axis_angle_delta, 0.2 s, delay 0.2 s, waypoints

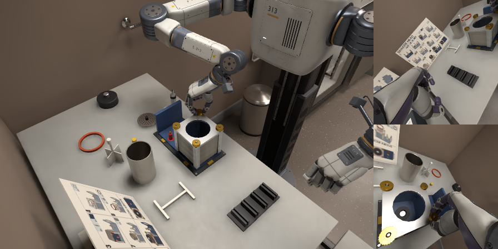R 415 -96 1032, 1 0 -100, 67 -74 0, 16, tips 11 30 124, 24 60 125, 6 63 125, -10 43 56, -22 42 51. L 433 355 1098, 0 0 -100, -88 48 0, 20, tips 17 -23 106, 17 -72 108, 6 -44 74, -10 -40 66, -22 -39 59. Base. Camera 907 404 1678, -46 -53 -71, -73 68 -3

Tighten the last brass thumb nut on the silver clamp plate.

right position: -0.1 -0.1 0.0; rotation: -0.48 0.07 0.87 0.8; gripper: 2.0; thumb: 0.0 -0.3 0.0; index: 0.0 0.3 0.0; middle: 0.0 0.2 0.0; ring: 0.0 0.0 0.0; little: 0.1 0.0 0.1
left position: 0.0 0.0 0.0; gripper: 2.0; thumb: 0.0 0.0 0.1; index: 0.0 0.0 0.0; middle: 0.0 0.1 0.0; ring: 0.1 0.0 -0.1; little: 0.1 0.1 -0.1
base: 0.0 0.0 0.0
